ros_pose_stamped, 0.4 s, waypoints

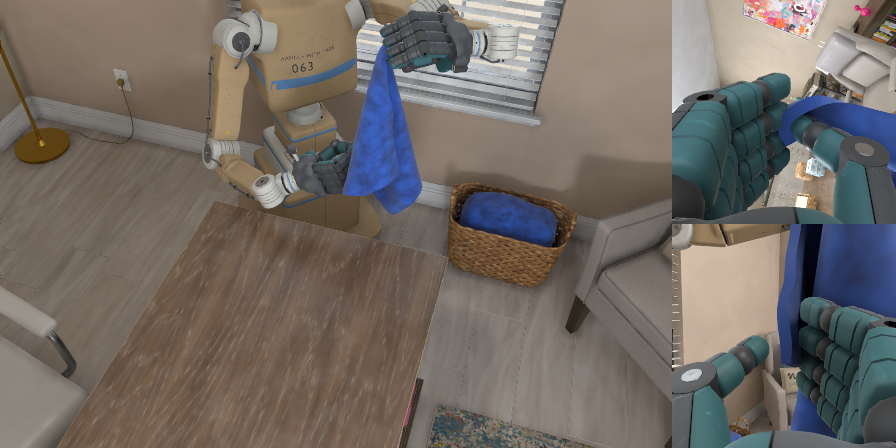R 581 -105 999, 30 87 39, 94 -33 2, 29, tips 0 -29 181, 43 26 183, 14 26 183, -14 26 183, -43 26 183. L 665 -60 1360, -21 -97 8, -35 0 -94, 0, tips 0 17 180, 43 -4 183, 14 -4 183, -14 -4 183, -43 -4 183. Camera 1728 -751 2145, -61 31 -73, 45 89 0
right_pose: {position: {x: 0.5807, y: -0.1046, z: 0.9993}, orientation: {x: -0.447, y: -0.327, z: -0.681, w: 0.479}}
right_gripper: {position: 0.0293}
right_thumb: {thumb_x: 0.0000, thumb_y: -0.0292, thumb_z: 0.1805}
right_index: {index_x: 0.0427, index_y: 0.0259, index_z: 0.1833}
right_middle: {middle_x: 0.0142, middle_y: 0.0259, middle_z: 0.1833}
right_ring: {ring_x: -0.0142, ring_y: 0.0259, ring_z: 0.1833}
right_little: {little_x: -0.0427, little_y: 0.0259, little_z: 0.1833}
left_pose: {position: {x: 0.6651, y: -0.0602, z: 1.3604}, orientation: {x: 0.046, y: -0.675, z: 0.707, w: 0.204}}
left_gripper: {position: 0.0000}
left_thumb: {thumb_x: 0.0000, thumb_y: 0.0171, thumb_z: 0.1797}
left_index: {index_x: 0.0427, index_y: -0.0044, index_z: 0.1835}
left_middle: {middle_x: 0.0142, middle_y: -0.0044, middle_z: 0.1835}
left_ring: {ring_x: -0.0142, ring_y: -0.0044, ring_z: 0.1835}
left_little: {little_x: -0.0427, little_y: -0.0043, little_z: 0.1834}

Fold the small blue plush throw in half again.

right_pose: {position: {x: 0.5799, y: -0.1049, z: 0.9988}, orientation: {x: -0.447, y: -0.330, z: -0.678, w: 0.481}}
right_gripper: {position: 0.0281}
right_thumb: {thumb_x: 0.0000, thumb_y: -0.0291, thumb_z: 0.1798}
right_index: {index_x: 0.0427, index_y: 0.0261, index_z: 0.1840}
right_middle: {middle_x: 0.0142, middle_y: 0.0261, middle_z: 0.1840}
right_ring: {ring_x: -0.0142, ring_y: 0.0261, ring_z: 0.1840}
right_little: {little_x: -0.0427, little_y: 0.0261, little_z: 0.1840}
left_pose: {position: {x: 0.6653, y: -0.0612, z: 1.3614}, orientation: {x: 0.046, y: -0.675, z: 0.707, w: 0.204}}
left_thumb: {thumb_x: 0.0000, thumb_y: -0.0056, thumb_z: 0.1683}
left_index: {index_x: 0.0427, index_y: 0.0063, index_z: 0.1781}
left_middle: {middle_x: 0.0142, middle_y: 0.0063, middle_z: 0.1781}
left_ring: {ring_x: -0.0142, ring_y: 0.0063, ring_z: 0.1781}
left_little: {little_x: -0.0427, little_y: 0.0064, little_z: 0.1781}
